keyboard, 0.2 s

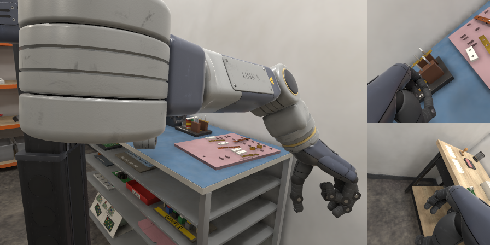R 253 253 411, 1 100 0, 100 -1 -3, 49, tips 15 14 125, 24 79 126, 6 78 125, -10 40 66, -21 40 60. L -6 348 1331, 18 98 13, -78 22 -59, 0, tips 17 -40 106, 19 -50 108, 7 -45 62, -10 -43 56, -22 -42 51. Base. Camera 428, 1 25 97, 100 -4 0

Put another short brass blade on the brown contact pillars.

L> a15 f12 w24 q2 l1
